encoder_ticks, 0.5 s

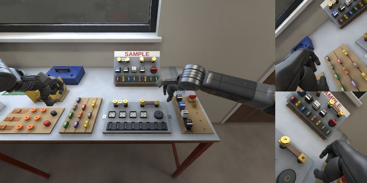R joints 88 46 -86 111 55 -72 61, 516 -149 91, 1 0 -100, 99 15 1, 20, tips 15 23 124, 15 71 125, 7 44 74, -10 41 65, -22 39 59. L joints 89 80 -72 124 71 -75 45, 433 333 163, 0 0 -100, -100 1 0, 19, tips 17 -23 107, 17 -71 108, 6 -43 74, -10 -40 66, -21 -39 60. Torso joints 276. Base. Head 0 40. Camera 103 1 511, 73 0 -68, 0 -100 0
3055,2574,1070,3314,2673,1231,2746,20,15,23,124,15,71,125,7,44,74,-10,41,65,-22,39,59,3059,2953,1227,3456,2857,1194,2560,19,17,-23,107,17,-71,108,6,-43,74,-10,-40,66,-21,-39,60,276,0,0,2048,2048,2502

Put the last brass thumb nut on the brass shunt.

3038,2724,1096,3251,2916,1411,2256,20,15,23,124,14,71,125,7,44,75,-10,41,65,-21,39,59,3058,2952,1227,3456,2856,1194,2561,19,17,-23,107,17,-70,108,6,-43,74,-10,-40,66,-21,-39,60,276,0,0,2048,2048,2502
